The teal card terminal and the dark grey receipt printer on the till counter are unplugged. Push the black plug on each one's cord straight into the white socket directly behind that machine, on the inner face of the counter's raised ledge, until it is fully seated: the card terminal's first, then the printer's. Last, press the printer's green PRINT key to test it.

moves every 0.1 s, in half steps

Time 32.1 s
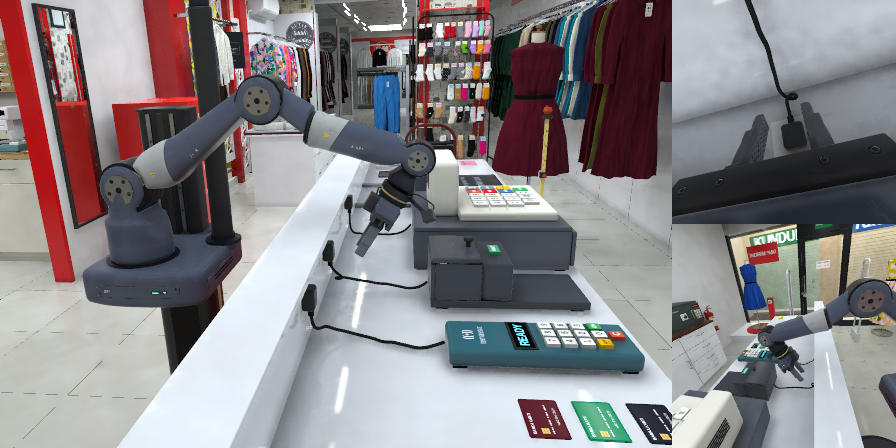C517 R512596515451587506488500401037e462515525

R587460490495500455463
R588458488495500455500
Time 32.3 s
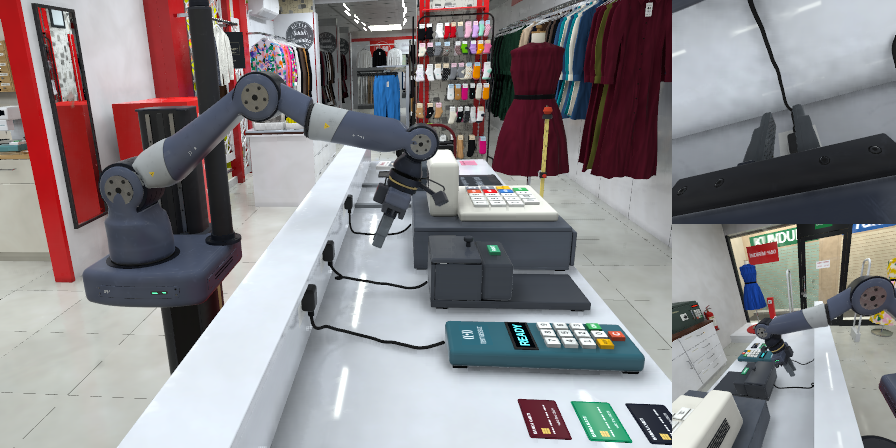C517 R521592514465594505488500401019e461513525

R590458490495500455500
R590460490495500455500
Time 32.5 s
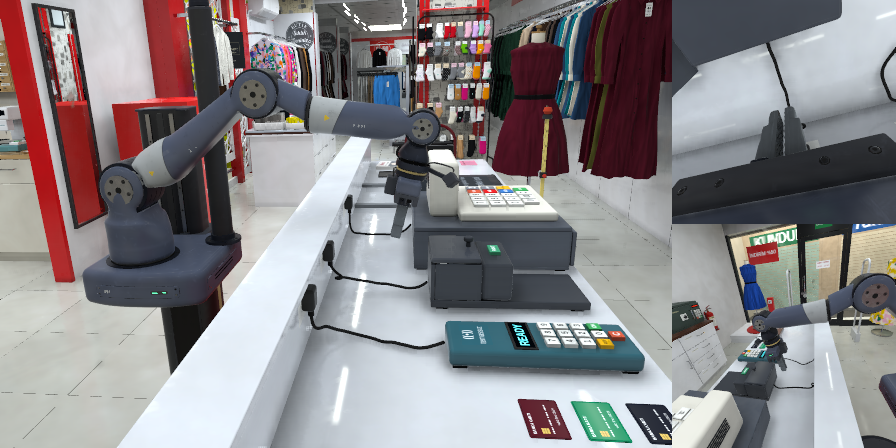C517 R531588513481598503488500401001e460512525

R590464490495500455500
R590474490496500456500
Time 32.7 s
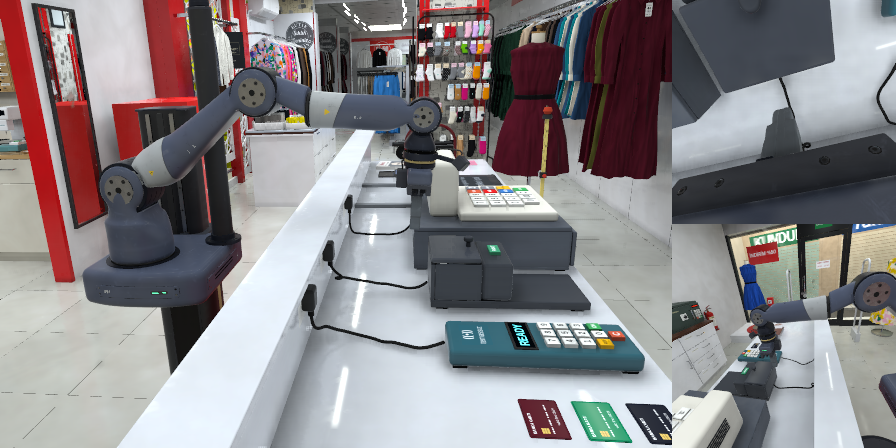C517 R541584511497600500488500401000e460511525

R590484490496500456500
R590490490495502455500
